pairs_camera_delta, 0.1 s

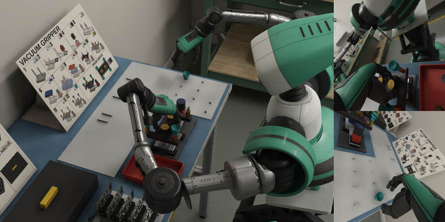R 77 -185 1865, -4 68 74, -91 27 -30, 44, tips 15 18 124, 23 77 125, 6 76 125, -10 40 66, -21 39 59. L -8 50 1542, -5 62 78, -95 23 -24, 27, tips 16 -27 124, 24 -69 126, 6 -69 125, -9 -40 62, -21 -40 56. Base. Camera 1169, 0 -75 -66

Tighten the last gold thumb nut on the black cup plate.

R: position x=+0 y=+0 z=+0 grip=+1 thumb thumb_x=+0 thumb_y=+1 thumb_z=+0 index index_x=+0 index_y=+0 index_z=+0 middle middle_x=+1 middle_y=+0 middle_z=+0 ring ring_x=+0 ring_y=+0 ring_z=+0 little little_x=+0 little_y=+0 little_z=-1 | L: position x=+1 y=+1 z=+0 rotation rx=-0.5 ry=-12.6 rz=-10.9 grip=+2 thumb thumb_x=-1 thumb_y=+2 thumb_z=+0 index index_x=+0 index_y=-1 index_z=+0 middle middle_x=+0 middle_y=+0 middle_z=+0 ring ring_x=+0 ring_y=+0 ring_z=+2 little little_x=+0 little_y=+0 little_z=+1 | base forward=+0 left=+0 turn_left=+0.0
